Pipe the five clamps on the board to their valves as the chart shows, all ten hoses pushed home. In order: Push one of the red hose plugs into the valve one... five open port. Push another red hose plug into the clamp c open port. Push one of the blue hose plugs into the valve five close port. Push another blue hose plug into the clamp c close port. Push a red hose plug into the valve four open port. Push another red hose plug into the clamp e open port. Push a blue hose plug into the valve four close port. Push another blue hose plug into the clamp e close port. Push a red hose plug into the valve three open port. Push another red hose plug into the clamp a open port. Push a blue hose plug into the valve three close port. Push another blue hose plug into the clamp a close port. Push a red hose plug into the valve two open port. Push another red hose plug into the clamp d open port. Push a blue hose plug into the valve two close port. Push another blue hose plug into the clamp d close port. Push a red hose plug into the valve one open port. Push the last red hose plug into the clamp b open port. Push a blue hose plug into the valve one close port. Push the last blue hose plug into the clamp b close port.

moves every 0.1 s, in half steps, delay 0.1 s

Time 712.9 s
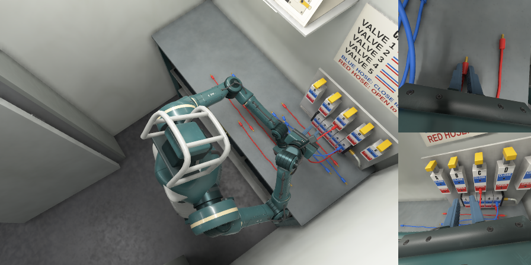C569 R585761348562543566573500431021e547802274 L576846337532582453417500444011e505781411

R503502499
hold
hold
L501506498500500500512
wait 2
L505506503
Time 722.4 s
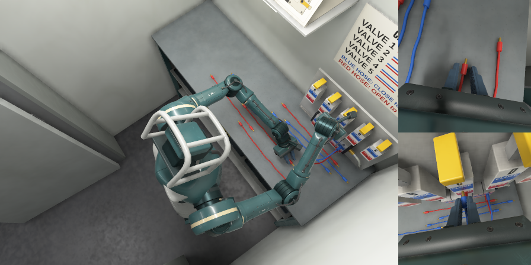C569 R614779358547582532557500418012e555777289 L576845337533582453418500443023e505779412

R510498506 L500516500
R510500506 L500510500
R509500508
R509500508
L500506500499500502477
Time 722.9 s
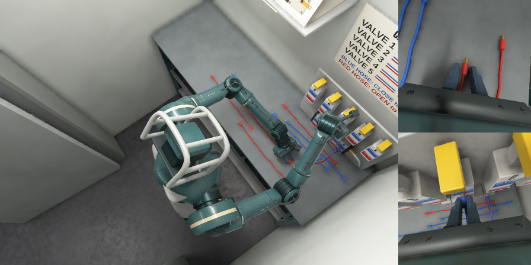C569 R615779359547583532556500417012e555775290 L576846337534581453418501443023e505781411

hold
R505500503501500498500
hold
hold
hold
R508500507
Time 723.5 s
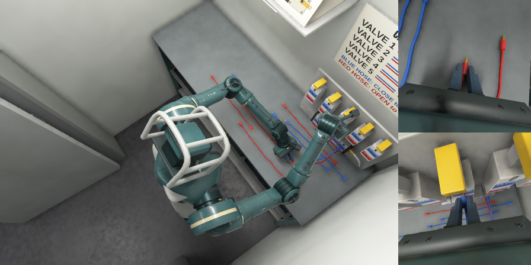C569 R615779359547583532556500417012e555775291 L577846337534581452418500443011e505781411

R513500510
R518500513
R522500515
hold
hold
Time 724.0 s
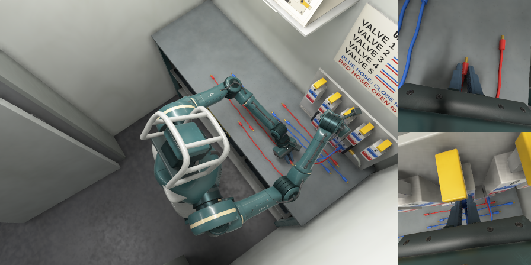C569 R617779360545584531556500417012e555773292 L576846336534581452418500443011e505781411

R507500504
R498500499
R497500498
hold
hold
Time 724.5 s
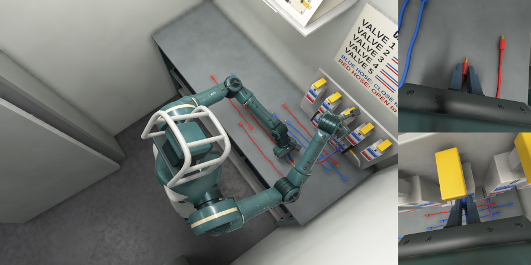C569 R617779360548582532556500417012e555775291 L576846337533581452418500443011e505781411

R497500498499500502513
hold
hold
hold
R500500500 L502504501
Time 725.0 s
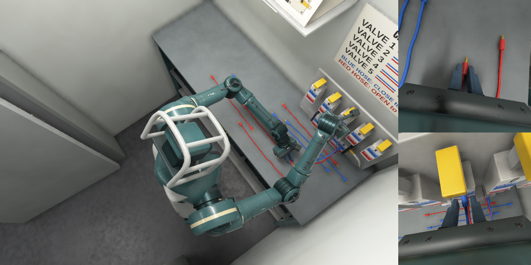C569 R616779360547582532556500417025e555775291 L576846336533581452418500443011e505781411

R493490496 L502496501
R483476490501498498500 L502488501500498500500
R463466481508496491500 L502474504493492500500
R443464474514492483497 L503468506487486502500e489488519
R431464472520486477500 L506472510477478503500e483498522
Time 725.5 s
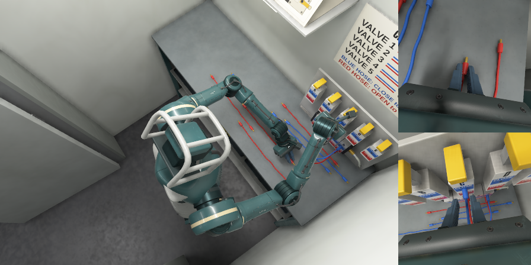C569 R608772356552577538559500419022e555781286 L577842337536579450422497438011e504779414

R424466472525484473500 L508478514470472504500
R421466473527484469500 L511484518466466503500
R423466474527482469500 L511486518463464504500
R434472478521484475500 L511488518461464503500
R450480483517490482500 L511490520461462503500
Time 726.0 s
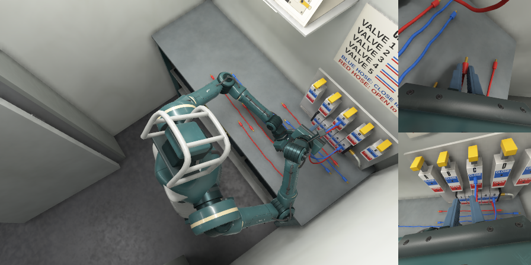C569 R588763349561550562571500429022e551797272 L580837342551563441445471422011e495785420

R474490492510494490500 L510490519463462504500
R492496498 L510490519463464504500
R500500500 L510490519461464503500
L510490519461462503500
L510490519463462504500
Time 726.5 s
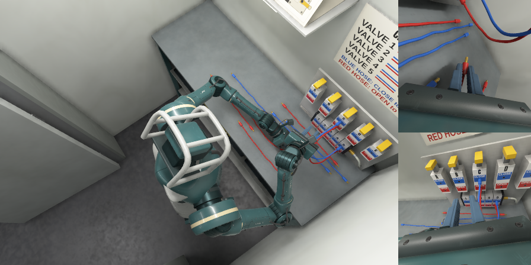C569 R584761347562544565573500431022e549800270 L582834347570543443475441423011e483798421

L510490519463462504500
L510492519463462504500
L510492519461462503500
L511490520461462503500
L511492520463464504500
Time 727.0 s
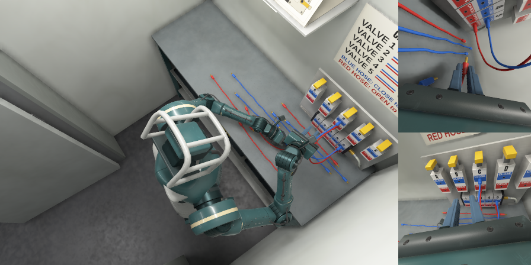C569 R584761347562544565573500431022e549800270 L585832352587528459501416445011e468819405

L523492513468468504500
L539492504470474504500
L561492491475482504500
L577494482481490505500
L586492478486494504500
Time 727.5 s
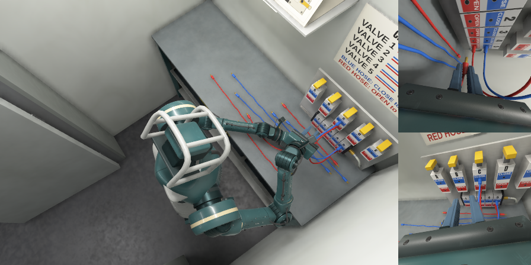C569 R584761347562544565573500431022e549800270 L598830353593523471514405471012e474825385

L585494477489498503500
L571496481492500502500
L553498489
L533498494498500499500
L517498498
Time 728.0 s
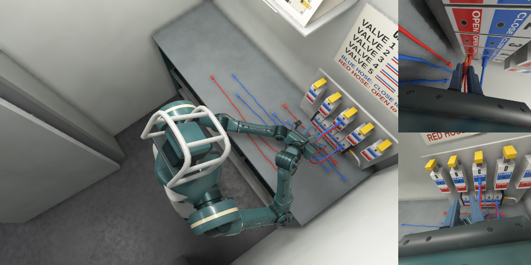C569 R584761347562544565573500431022e549800270 L615829349593522471515404477012e490817381

L505500499
L503500499
hold
hold
hold
